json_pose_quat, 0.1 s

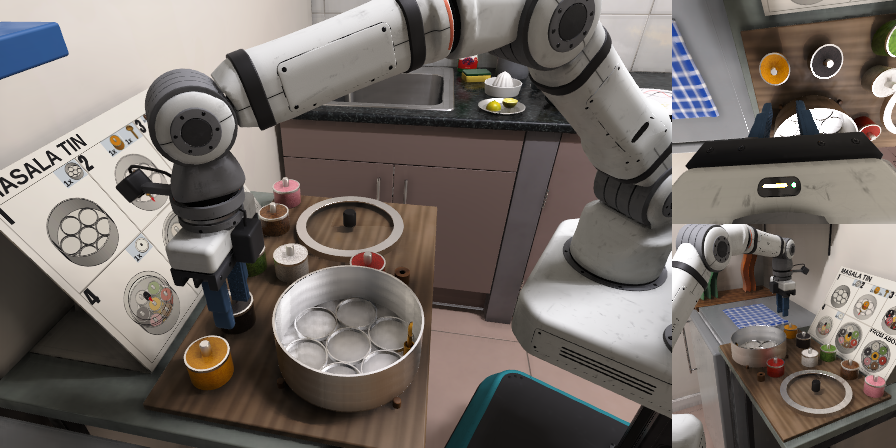R 400 572 130, 0 0 -100, 41 -91 0, 34. Camera 72 793 490, 51 -65 -56, -80 -60 -3
{"arm": {"position": [0.400, 0.572, 0.130], "rotation": [0.000, 0.978, 0.210, -0.001], "gripper": 0.034}}

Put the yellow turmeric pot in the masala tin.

{"arm": {"position": [0.427, 0.597, 0.112]}}
